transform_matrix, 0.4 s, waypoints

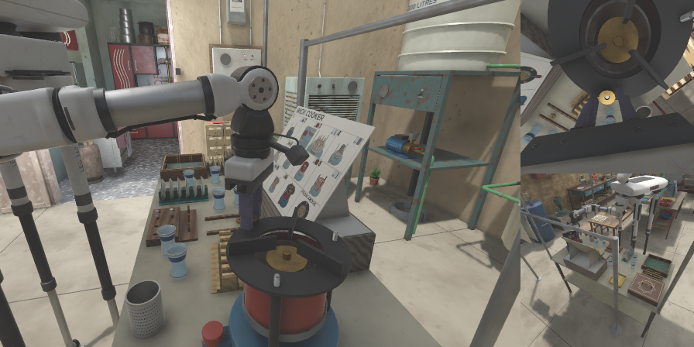R 768 -126 229, 0 0 -100, -17 -99 0, 34. Base. Camera 854 -536 471, -16 92 -35, 98 18 2
matrix: 0.986 -0.169 -0.003 0.768 -0.169 -0.986 -0.004 -0.126 -0.003 0.005 -1.000 0.229; gripper: 0.034
base: 0.000 0.000 0.000

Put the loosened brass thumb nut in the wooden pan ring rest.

matrix: 0.464 -0.886 0.001 0.768 -0.886 -0.464 -0.004 -0.127 0.005 0.001 -1.000 0.230
